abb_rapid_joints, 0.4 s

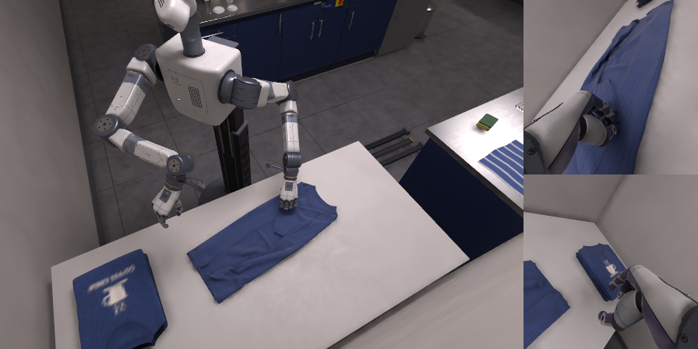R joints 75 -8 -89 84 33 -97 95, 526 161 257, 8 -1 -100, 99 -12 9, 29, tips 15 16 124, 15 77 126, 7 43 74, -10 41 66, -21 39 60. L joints -60 5 35 118 49 -29 -20, 148 448 19, 7 2 -100, -94 -34 -7, 0, tips 16 -43 121, 20 -57 124, 4 -57 124, -13 -55 122, -28 -57 109. Torso joints 822. Base. Camera 790 669 1183, -52 -27 -81, -47 88 0
T_ROB_R: MoveAbsJ [75.2,-7.7,-88.6,84.1,33.4,-96.9,95.0], vmax, fine, tool0;
T_ROB_R: g_MoveTo 28.8;
T_ROB_R: Set_thumb [14.6,16.5,124.2];
T_ROB_R: Set_index [15.1,77.3,125.6];
T_ROB_R: Set_middle [6.6,43.2,74.4];
T_ROB_R: Set_ring [-9.9,40.5,65.5];
T_ROB_R: Set_little [-21.4,38.7,60.0];
T_ROB_L: MoveAbsJ [-59.9,4.8,35.4,118.1,49.1,-28.9,-19.9], vmax, fine, tool0;
T_ROB_L: g_MoveTo 0.0;
T_ROB_L: Set_thumb [15.5,-43.0,121.3];
T_ROB_L: Set_index [20.4,-57.1,124.2];
T_ROB_L: Set_middle [3.8,-57.1,124.0];
T_ROB_L: Set_ring [-12.6,-55.1,121.7];
T_ROB_L: Set_little [-28.0,-56.7,109.4];
Set_torso [821.9];
Set_base [0.0,0.0,0.0];

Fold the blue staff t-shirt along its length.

T_ROB_R: g_MoveTo 29.0;
T_ROB_R: Set_thumb [14.7,17.0,124.3];
T_ROB_R: Set_index [15.2,77.5,125.6];
T_ROB_R: Set_middle [6.6,43.6,73.7];
T_ROB_R: Set_ring [-9.9,40.5,65.7];
T_ROB_R: Set_little [-21.2,38.7,60.0];
T_ROB_L: MoveAbsJ [-60.5,4.7,35.7,119.0,49.3,-29.2,-19.6], vmax, fine, tool0;
T_ROB_L: Set_thumb [16.6,-49.4,119.7];
T_ROB_L: Set_index [20.5,-51.2,122.7];
T_ROB_L: Set_middle [4.6,-53.5,123.8];
T_ROB_L: Set_ring [-12.6,-52.7,121.8];
T_ROB_L: Set_little [-28.0,-54.3,109.4];
